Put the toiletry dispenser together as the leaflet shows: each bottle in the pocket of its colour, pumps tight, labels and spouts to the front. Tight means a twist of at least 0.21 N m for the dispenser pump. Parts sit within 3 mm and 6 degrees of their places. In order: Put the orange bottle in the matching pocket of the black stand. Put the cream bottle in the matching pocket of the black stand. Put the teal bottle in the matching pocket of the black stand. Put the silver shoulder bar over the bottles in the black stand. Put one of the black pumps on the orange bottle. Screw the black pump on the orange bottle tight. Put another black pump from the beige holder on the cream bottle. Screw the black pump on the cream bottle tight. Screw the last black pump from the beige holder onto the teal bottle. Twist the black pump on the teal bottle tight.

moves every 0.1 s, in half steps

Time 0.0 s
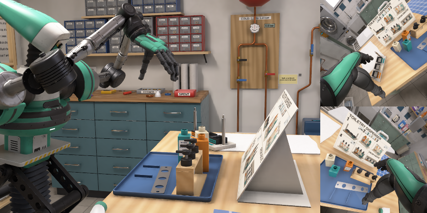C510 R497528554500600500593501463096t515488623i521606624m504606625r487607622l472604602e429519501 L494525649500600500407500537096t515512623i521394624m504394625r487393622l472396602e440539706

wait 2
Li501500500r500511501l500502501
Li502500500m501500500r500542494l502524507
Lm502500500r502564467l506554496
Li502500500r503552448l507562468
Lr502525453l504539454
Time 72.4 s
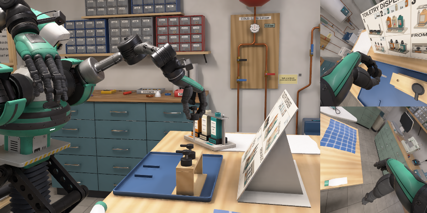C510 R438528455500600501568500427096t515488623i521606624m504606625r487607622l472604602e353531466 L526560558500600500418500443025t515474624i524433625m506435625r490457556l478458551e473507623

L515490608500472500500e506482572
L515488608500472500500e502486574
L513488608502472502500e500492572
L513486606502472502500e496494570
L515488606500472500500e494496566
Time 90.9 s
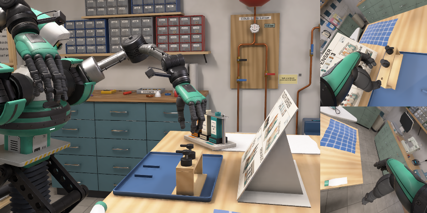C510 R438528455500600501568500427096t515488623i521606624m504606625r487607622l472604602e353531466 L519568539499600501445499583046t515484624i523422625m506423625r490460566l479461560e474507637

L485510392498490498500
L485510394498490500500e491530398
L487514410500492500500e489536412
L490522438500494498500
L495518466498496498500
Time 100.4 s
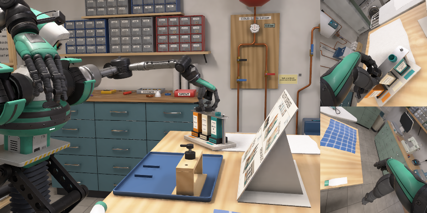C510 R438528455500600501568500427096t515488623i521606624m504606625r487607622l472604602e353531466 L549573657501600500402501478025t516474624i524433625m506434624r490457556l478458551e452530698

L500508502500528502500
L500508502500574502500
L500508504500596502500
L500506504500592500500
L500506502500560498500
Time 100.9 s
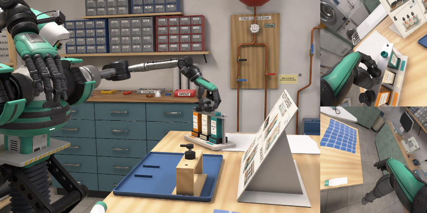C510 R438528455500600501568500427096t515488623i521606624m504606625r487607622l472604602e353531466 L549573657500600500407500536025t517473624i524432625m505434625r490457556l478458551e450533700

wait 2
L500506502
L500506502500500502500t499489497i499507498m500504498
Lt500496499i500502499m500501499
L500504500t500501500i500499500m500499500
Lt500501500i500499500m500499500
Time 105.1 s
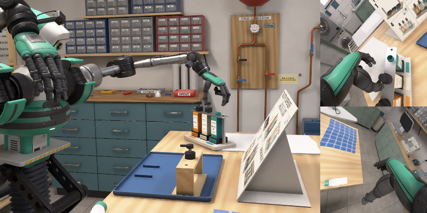C510 R438528455500600501568500427096t515488623i521606624m504606625r487607622l472604602e353531466 L558567659499600500411499545063t519494625i524416625m506416625r490460566l478461560e457527693

L537498463t495498500
L515498450t497495500
L487498450t499493500
L463498459t501493500
L448500482t504495500
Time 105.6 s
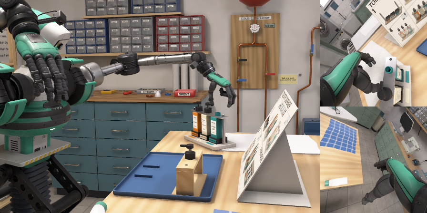C510 R439528455500600501568500427096t515488623i521606624m504606625r487607622l472604602e354531466 L560567648500600501411500545058t510489624i524416625m506416625r490460566l478461560e460525690

L446502506t505499501
L459502533t505502501
L479502551t503504501
L504502554t501505500
L529500547t499505500
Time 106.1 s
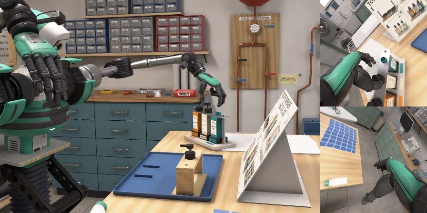C510 R438528455500600501568500427096t515488623i521606624m504606625r487607622l472604602e353531466 L551567654500600500411500545056t518487625i524416625m506416625r490460566l478461560e453529697

L547500523t497505500
L554500500t496503500
L545502473t496501500e537478459
L527502455t496498500e527478467
L502502448t498496500
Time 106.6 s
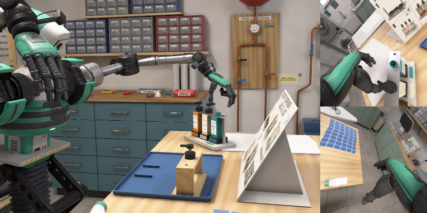C510 R438528455500600501568500427096t515488623i521606624m504606625r487607622l472604602e353531466 L563568654499600500411499545065t514496624i524416625m506416625r490460566l478461560e462525688

L477502451t500494500
L467500467
L466500485t505497500
L472500497t505500500
L480500501t505502500
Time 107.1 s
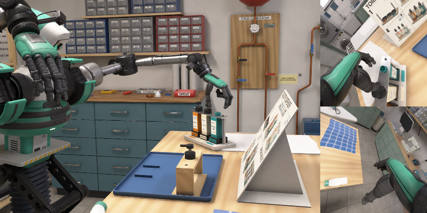C510 R438528455500600501568500427096t515488623i521606624m504606625r487607622l472604602e353531466 L557568647500600500411500545055t512486624i524416625m506416625r490460566l478461560e458525692

Lt505504500
L496498502t504506500
L500490498t504508500
L502480498t503507500i500502500m500501500
L496478510500496500500
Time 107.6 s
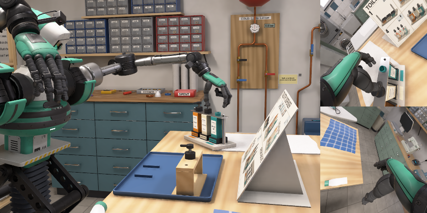C510 R438528455500600501568500427096t515488623i521606624m504606625r487607622l472604602e353531466 L556566646500600500411500545058t518489624i524416625m506416625r490460566l478461560e458525692

L487482522500490500500t499498500i500503500m500503500
L477490535500482500500t497497500i499501500m500501500
L471496545500480500500t497491500i499503500m500503499r500500499l501500499
L473500541500482500500t499486499i499506500m500505499r500500497l501500497
L481498527500488500500t499497500i500504500m500504500r500500501l501500500
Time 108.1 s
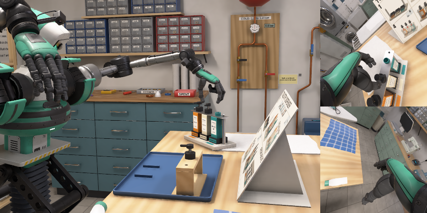C510 R438528455500600501568500427096t515488623i521606624m504606625r487607622l472604602e353531466 L550564656500600500405500532047t515482624i523420625m506420625r490460565l479461559e451529698

L490498514500494502500t500496500i500503500m500503500r500500501
Lt499505501m500501501r500500502
Ll500500501
hold
L500502500
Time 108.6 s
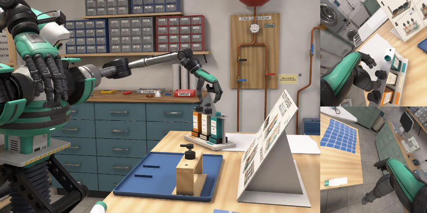C510 R438528455500600501568500427096t515488623i521606624m504606625r487607622l472604602e353531466 L549564657500600500404500529045t515483625i523423625m506423626r490460566l479461560e450530699

L500514500
L498528500
L498536500
L498536500
L500532500
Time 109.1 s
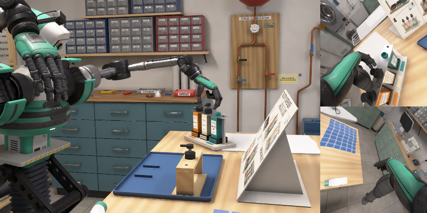C510 R438528455500600501568500427096t515488623i521606624m504606625r487607622l472604602e353531466 L549572657499600500404499529045t515483625i523423625m506423626r490460566l479461560e450532700

L500526502
L500516502
hold
L498500500
Lt500497500i500502500m500503500
Lt500495500i500504500m500505500
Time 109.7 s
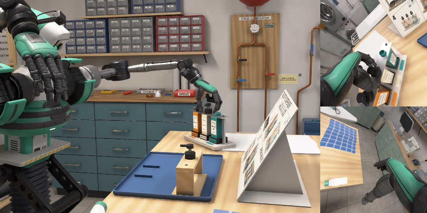C510 R438528455500600501568500427096t515488623i521606624m504606625r487607622l472604602e353531466 L549575657500600500404500529045t515483625i523423625m506423626r490460566l479461560e449533701

Lt500495500i500504500m500505500
Lt500495500i500504500m500506500
Lt500495500i501504500m500506500
Li501504500m500506500
Lt500495500i500504500m500506500
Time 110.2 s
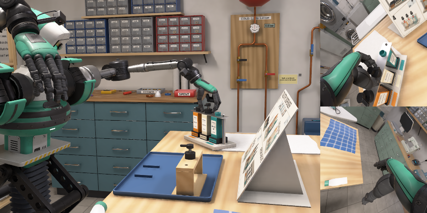C510 R438528455500600501568500427096t515488623i521606624m504606625r487607622l472604602e353531466 L549574657500600500404500529030t515476625i524429625m506432626r490460566l479461560e449533701

Lt500495500i499500500m500500499
Lt500498500i500499500
Lt501488497i499506499m500507497r500500499l500500499
Lt502477492i499513497m499514495r500500497l500500497
Lt503469487i498518495m499519493l501500497
Lt503470488r500500497
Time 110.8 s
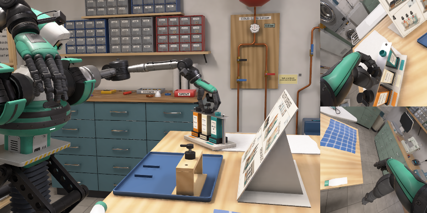C510 R438528455500600501568500427096t515488623i521606624m504606625r487607622l472604602e353531466 L549575657499600500404499529024t515472624i524431625m506434625r490460564l479461558e449533701

Lt503473490i498515496m500515495r500500497l501499497
L500498500500504500500t502479493i498512497m500512496
L500498500500534500500r500500497
L498498498500568500500r500500497l500500498
L498500498500584500500t501476492m500513495l500500498
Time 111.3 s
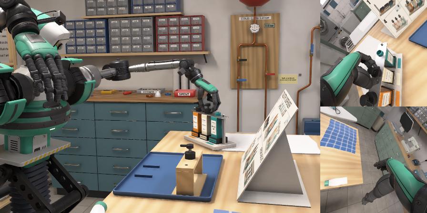C510 R438528455500600501568500427096t515488623i521606624m504606625r487607622l472604602e353531466 L548574657499600500415499552024t516472624i524431625m506435625r490460560l479460554e450532700

L498500500500586500500t501473490i498514496m500514494r500499497l500500498
L498500500500586500500t500475491m500513495l500499498
L496500498500584500500t498474490m500513495
L494500498500568500500t495471489i499517495m500514495r499499499
L494500498500548500500t492470488i499518495l500499499e537492459
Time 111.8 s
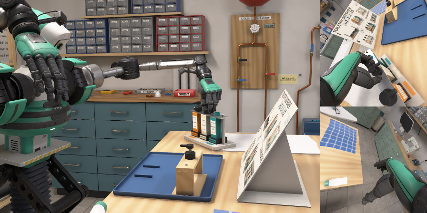C510 R439528455500600501568500427096t515488623i521606624m504606625r487607622l472604602e353531466 L549574657501600500471500596022t520471624i523430625m505438625r490459557l479459552e462530689

L494500500500526502500i499519494r499498499
Lt494470488m501510495
hold
Lt493471488
hold
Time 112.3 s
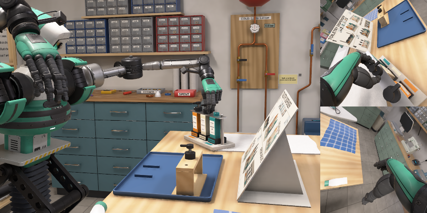C510 R439528455500600501568501427096t515488623i521606624m504606625r487607622l472604602e353531466 L549574657500600499481501598021t520471624i523430625m506438625r490457556l478459551e465529686

hold
L494500502502492500500t496479492i499515496m500508496
L494500502502484500500t497493498i500505499m500503499
L494498502502488502500t501500500i500499500m500499500
L494494502t501501500i500499500m500499500
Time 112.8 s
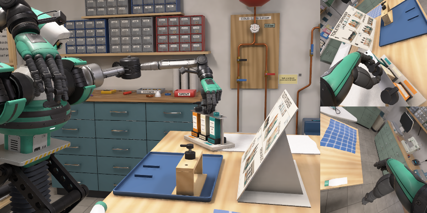C510 R439528455500600501568500427096t515488623i521606624m504606625r487607622l472604602e353531466 L549574657501600499474501597023t518471624i523429626m506438625r490457556l478459551e463529688

L496472502t501502500i500498500m500498500
L496446498502496500500t501502500i500498500m500498500
L492428488502484500500t500507500i500495500m500494499r500501501l500501501
L491428474500472500500t498510500i500491500m500488500r501503503e480474515
L489448452500464500500t497509500i500494500m501489500r500502506l501502505e473482521
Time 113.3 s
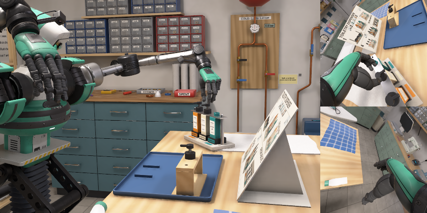C510 R438528455500600501568500427096t515488623i521606624m504606625r487607622l472604602e353531466 L548563655500600500466500594033t519476624i523424626m505432625r490458556l478459551e461525689

L486472432500462500500t497505500i500498499r500501504l501501504
L484488418500462500500t497502500i500503500r500500503
L481494407500460500500r500500502l500499503
L479504401500460500500r500500502l500500503
L479510397500460498500r500500502e504482490
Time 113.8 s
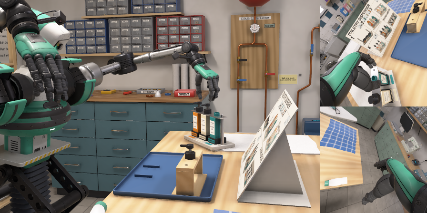C510 R438528455500600501568500427096t515488623i521606624m504606625r487607622l472604602e354531466 L543558632500600501432499574046t515484624i523423626m506423625r490460563l478460557e457524692

L477512395498460500500r500500502e513472478
L475510395498460500500r500500502l500500501e519468469
L473512395500462500500r500500502e525462455
L473512393500462500500e530458443
L473512393498460500500r500500501l501500501e532452427
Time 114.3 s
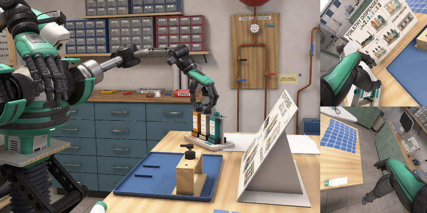C510 R438528455500600501568500427096t515488623i521606624m504606625r487607622l472604602e354531466 L537561606500600501412499548046t515484624i523423626m506423625r490460565l478460559e463514682

L475510393498460500500
L475514393500460500500l501501501
L475518393500460500500e527464393
L475516395500460498500e521470385
L475514397498460498500e516480378
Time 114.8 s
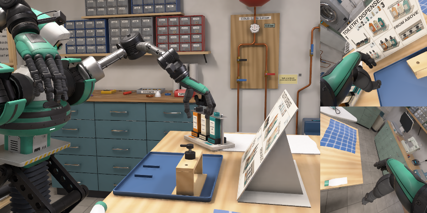C510 R438528455500600501568500427096t515488623i521606624m504606625r487607622l472604602e353531466 L531565577499600501401499513046t515484624i523423626m506423625r490460566l479461560e471504655

L473512395498460500500e508490372
L473512393500460500500e500502366
L473512391500462500500e498524368
L473514391500462500500e492544370
L475514395500462500500e478552367
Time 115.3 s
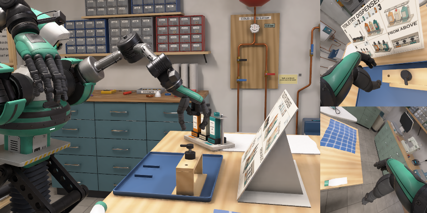C510 R438528455500600501568500427096t515488623i521606624m504606625r487607622l472604602e353531466 L523569546499600500404499472046t515484624i523423626m506423625r490460566l479461560e471508619

L477512403500464498500e470566371
L482516427500474498500e471564407
L487524458498484498500e480548439
L495516482498492498500e491528472
hold
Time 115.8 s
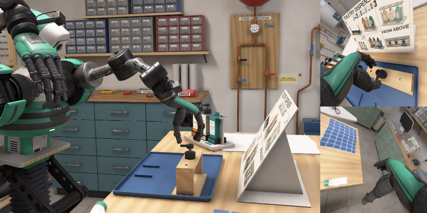C510 R438528455500600501568500427096t515488623i521606624m504606625r487607622l472604602e354532465 L519574529500600500412500453046t515484624i523423626m506423625r490460566l479461560e465521597

hold
hold
L504518500
L508534498e508532498
L506540498e510540498
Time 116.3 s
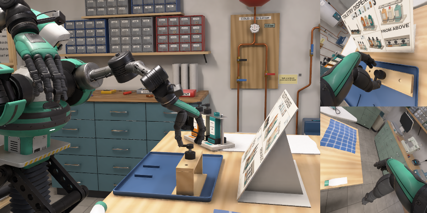C510 R438528455500600501568500427096t515488623i521606624m504606625r487607622l472604602e354531465 L520577529500600500412500453046t515484624i523423626m506423625r490460566l479461560e466524597

L504538500e508532500
L500536500500500500500e506530502
L500528500e506528502
L500516500
hold
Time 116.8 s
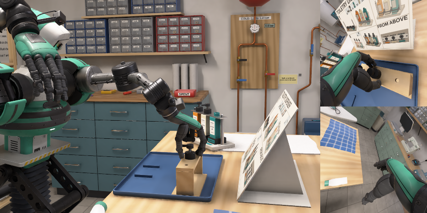C510 R438528455500600501568500427096t515488623i521606624m504606625r487607622l472604602e354531466 L520585529500600500412500453046t515484624i523423626m506423625r490460566l479461560e468532597

hold
Lt500497500i500503500m500502500
Lt500495500i500505500m500505500
Li500506500
Lt500496500i500506500m500505500
Lt500497500i500506500m500505500
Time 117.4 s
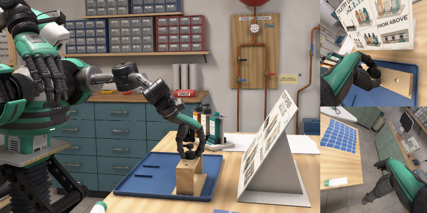C510 R438528455500600501568500427096t515488623i521606624m504606625r487607622l472604602e354531466 L520585529500600500412500453035t515479624i523429626m506428625r490460566l479461560e468532597

Lt500497500i500506500m500505500
Lt500496500i500506500m500505500
Lt500496500i500506500m500505500
Lt500501500i500501499m500505500
Lt500494499i500504499m500502499l500500499
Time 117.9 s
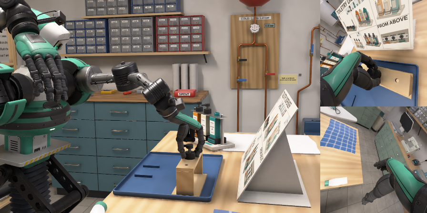C510 R438528455500600501568500427096t515488623i521606624m504606625r487607622l472604602e354531466 L520585529500600500412500453028t515477625i524436626m506434626r490460566l479461560e468532597

Lt501487497i499506498m500504498r500500497l500500498
L500494500t501483496i499507498l501500497
L500488500t501487497i499505498r500500497
L500474502t501487497i499507498m499506498r500500497l501500497e502500502
L500460502r500500497
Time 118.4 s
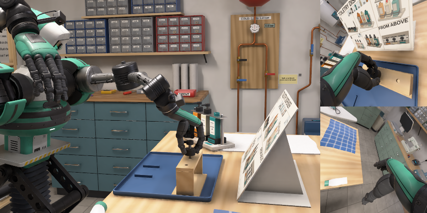C510 R438528455500600501568500427096t515488623i521606624m504606625r487607622l472604602e354531466 L520582529500600500412500453026t515475624i524436625m506433625r490460563l479461557e468531597

L500442502i499508498r500500497l500500497
L498428500t501486497r500500497
L498422500l500500498
L498428498t502486497m500506498r500499498l500499498
L500456500t502485497i499508498m500507498r500499498
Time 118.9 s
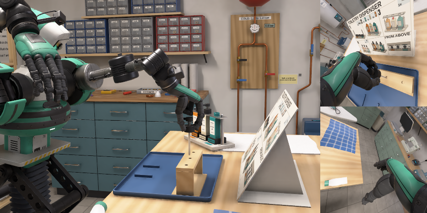C510 R438528455500600501568500427096t515488623i521606624m504606625r487607622l472604602e353531466 L520563528500600500412500453025t515475624i524436625m506434625r490460558l479460553e465524596

L500484500
hold
Lr499499499l500499499
L502500506500498500500
L507496528500492500500
